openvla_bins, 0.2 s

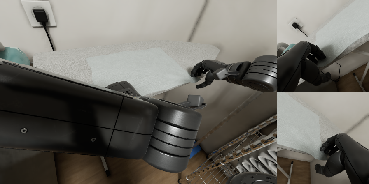R 242 -50 514, -20 44 87, -14 -89 42, 40, tips 15 19 124, 21 74 125, 4 75 125, -12 75 122, -27 77 109. L -52 44 361, -29 45 84, 42 85 -31, 44, tips 15 -19 124, 21 -75 125, 4 -81 127, -12 -75 122, -27 -77 109. Camera 1178, 15 -69 -70

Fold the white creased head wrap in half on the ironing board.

128 128 128 129 128 128 105 128 128 128 128 128 128 128 128 128 128 128 128 128 128 128 129 129 128 128 128 128 75 128 128 128 128 128 128 128 130 128 128 128 128 128 128 128
